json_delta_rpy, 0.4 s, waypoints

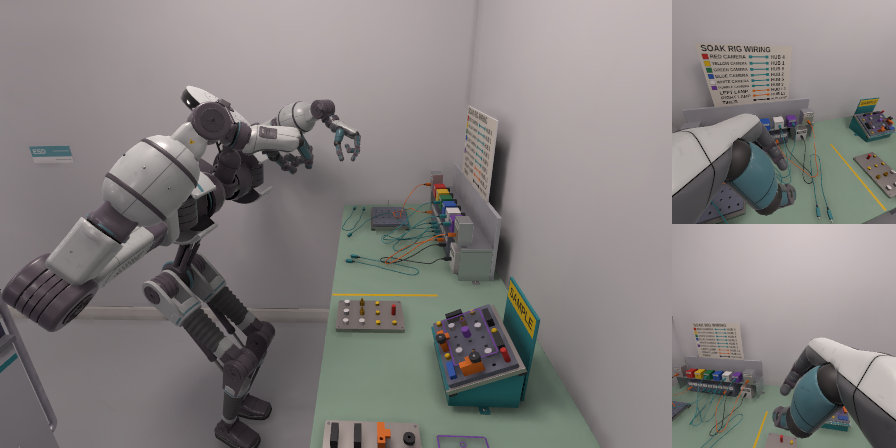R 496 -203 524, 11 62 -78, 96 15 26, 9, tips 21 37 153, 23 79 155, 9 54 92. L 421 442 386, 11 -53 -84, -97 -23 2, 13, tips 21 -34 153, 23 -81 155, 9 -54 93. Base. Camera 911 -1105 786, -31 86 -40, 95 32 -4

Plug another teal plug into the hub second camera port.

{"right": {"position": {"x": -1.0, "y": -1.4, "z": 0.2}, "rotation": {"roll": 0.1, "pitch": 0.0, "yaw": 0.1}, "thumb": {"thumb_x": 0.1, "thumb_y": -0.5, "thumb_z": 0.2}, "index": {"index_x": 0.0, "index_y": 0.6, "index_z": -0.3}, "middle": {"middle_x": -0.1, "middle_y": -0.3, "middle_z": -0.2}}, "left": {"position": {"x": -0.9, "y": -1.2, "z": 0.9}, "rotation": {"roll": 0.1, "pitch": -0.1, "yaw": 0.1}, "thumb": {"thumb_x": 0.1, "thumb_y": 0.0, "thumb_z": 0.0}, "index": {"index_x": 0.0, "index_y": -0.1, "index_z": 0.0}}, "base": {"forward": 92.8, "left": 20.2, "turn_left": -11.7}}
